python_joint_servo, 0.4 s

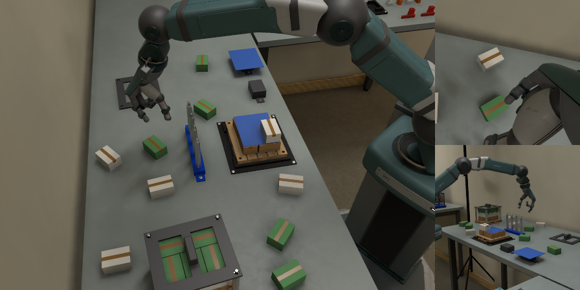R joints 52 44 58 64 16, 479 -490 147, -10 40 -91, 38 -83 -41, 35, tips 15 12 124, 15 81 126, 6 44 74. Torso joints 523. Base. Camera 827 124 769, -46 -51 -72, -74 67 -1
arm.servo_j([0.901, 0.774, 1.019, 1.115, 0.283])
arm.gripper.move(0.035)
arm.move_thumb(0.015, 0.012, 0.124)
arm.move_index(0.015, 0.081, 0.126)
arm.move_middle(0.006, 0.044, 0.074)
torso.move(0.523)
base.move(0.000, 0.000, 0.000)

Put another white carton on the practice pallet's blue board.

arm.servo_j([0.854, 0.863, 0.957, 0.893, -0.161])
arm.move_index(0.015, 0.082, 0.126)
